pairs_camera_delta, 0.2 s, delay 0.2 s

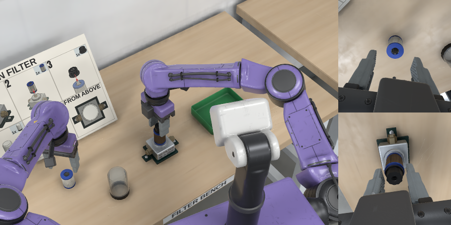R -30 41 1539, 2 66 75, -63 -58 52, 40. L -297 147 1478, 1 66 75, 98 14 -14, 62. Base. Camera 1300, -2 -66 -75

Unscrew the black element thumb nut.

R: position x=+0 y=+0 z=+0 rotation rx=+1.0 ry=+37.5 rz=+42.8 | L: position x=+0 y=+0 z=+0 | base forward=+0 left=+0 turn_left=+0.0
